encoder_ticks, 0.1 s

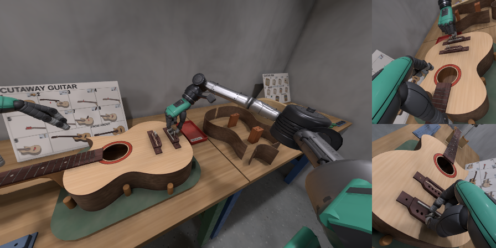R joints 94 52 -79 77 123 -81 -67, 540 -209 994, -1 6 -100, -2 100 6, 3, tips 15 35 124, 16 61 125, 7 45 63, -10 43 56, -22 41 51. L joints 66 51 -28 105 100 -83 -9, 483 154 1102, -6 -27 -96, -53 82 -20, 96, tips 15 12 123, 21 -106 124, 4 -106 125, -13 -107 122, -28 -104 102. Torso joints 232. Base. Camera 145 -42 1304, 74 -41 -54, -45 -89 6
3121,2642,1149,2929,3452,1124,1289,3,15,35,124,16,61,125,7,45,63,-10,43,56,-22,41,51,2795,2632,1728,3243,3187,1101,1942,96,15,12,123,21,-106,124,4,-106,125,-13,-107,122,-28,-104,102,232,0,0,2048

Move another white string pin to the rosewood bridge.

3121,2643,1149,2929,3452,1124,1289,7,15,31,124,15,63,125,7,44,67,-10,42,59,-22,40,54,2795,2633,1728,3243,3187,1102,1942,96,15,12,123,21,-106,124,4,-106,125,-13,-107,122,-28,-104,102,232,0,0,2048
